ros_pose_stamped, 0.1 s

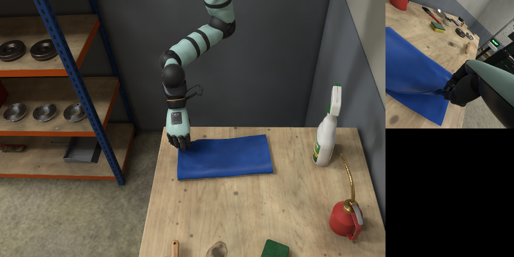R 326 -70 64, 0 0 -100, 99 14 1, 0, tips 12 37 124, 21 51 126, 5 53 126, -11 47 122, -28 48 110. Base. Camera 1078 114 1004, -65 -13 -75, -9 99 -10
pose: {position: {x: 0.3256, y: -0.0701, z: 0.0644}, orientation: {x: 0.654, y: 0.756, z: 0.002, w: 0.001}}
gripper: {position: 0.0002}
thumb: {thumb_x: 0.0124, thumb_y: 0.0369, thumb_z: 0.1243}
index: {index_x: 0.0208, index_y: 0.0513, index_z: 0.1256}
middle: {middle_x: 0.0050, middle_y: 0.0530, middle_z: 0.1260}
ring: {ring_x: -0.0108, ring_y: 0.0474, ring_z: 0.1219}
little: {little_x: -0.0282, little_y: 0.0479, little_z: 0.1095}
base: {forward: 0.0000, left: 0.0000, turn_left: 0.000}

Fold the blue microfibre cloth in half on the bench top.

pose: {position: {x: 0.3109, y: -0.0805, z: 0.0414}, orientation: {x: 0.667, y: 0.745, z: 0.000, w: 0.005}}
gripper: {position: 0.0000}
thumb: {thumb_x: 0.0190, thumb_y: 0.0710, thumb_z: 0.1072}
index: {index_x: 0.0197, index_y: 0.0329, index_z: 0.1167}
middle: {middle_x: 0.0050, middle_y: 0.0415, middle_z: 0.1199}
ring: {ring_x: -0.0113, ring_y: 0.0480, ring_z: 0.1219}
little: {little_x: -0.0286, little_y: 0.0485, little_z: 0.1095}
base: {forward: 0.0001, left: 0.0001, turn_left: 0.000}
